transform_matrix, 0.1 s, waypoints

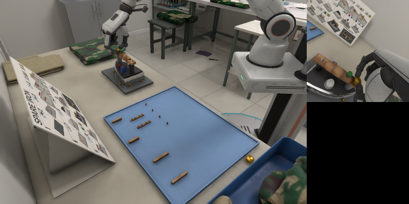R 801 7 130, 0 0 -100, 76 65 0, 5, tips 16 47 154, 32 84 157, 9 63 98, -14 59 88, -31 58 79. Base. Camera 537 955 551, 7 -79 -61, -100 -8 -2
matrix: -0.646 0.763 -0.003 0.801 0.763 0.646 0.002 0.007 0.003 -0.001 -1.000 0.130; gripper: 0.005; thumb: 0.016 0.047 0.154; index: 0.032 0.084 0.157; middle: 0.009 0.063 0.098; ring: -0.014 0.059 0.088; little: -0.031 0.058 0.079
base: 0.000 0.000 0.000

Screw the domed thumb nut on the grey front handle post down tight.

matrix: -0.645 0.764 -0.006 0.800 0.764 0.645 -0.006 0.007 -0.001 -0.009 -1.000 0.130; gripper: 0.000; thumb: 0.025 0.052 0.152; index: 0.026 0.080 0.155; middle: 0.009 0.063 0.099; ring: -0.014 0.059 0.087; little: -0.030 0.058 0.079
